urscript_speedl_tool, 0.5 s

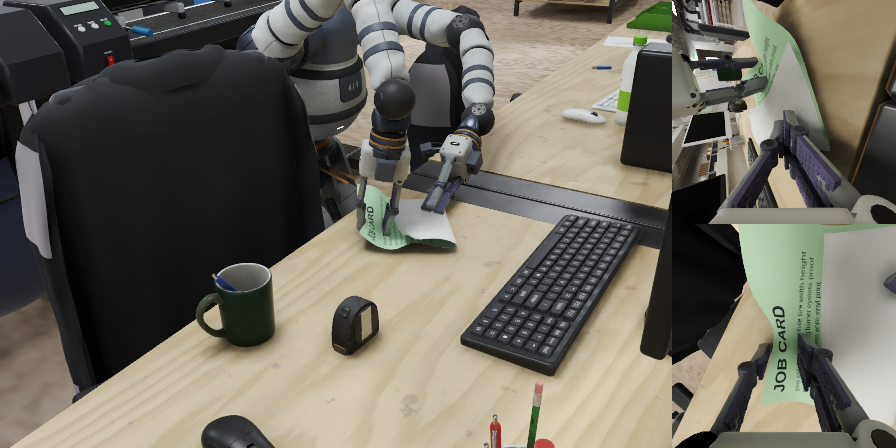R 46 570 1097, -16 99 0, 99 16 -2, 36. L 164 576 1168, -48 45 -75, 23 89 39, 0. Camera 594, -2 46 89, 100 4 0

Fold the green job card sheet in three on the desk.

speedl(in_tool([0.000, 0.000, 0.000, 0.00, 0.00, 0.00]), a=5) # right
rq_move(179) # right
speedl(in_tool([0.044, -0.047, 0.006, 0.00, 0.00, 0.00]), a=5) # left
rq_move(255) # left
